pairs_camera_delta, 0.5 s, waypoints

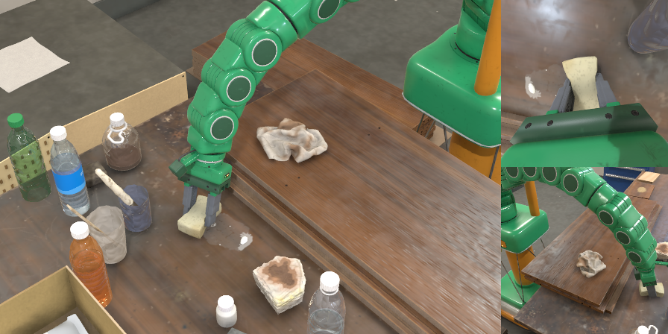R -105 98 1542, -15 90 42, -88 -31 35, 41. Camera 1138, -2 -73 -68

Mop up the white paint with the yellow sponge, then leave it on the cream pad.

position x=-14 y=-5 z=+5 rotation rx=+0.1 ry=+0.0 rz=+0.1 grip=-2
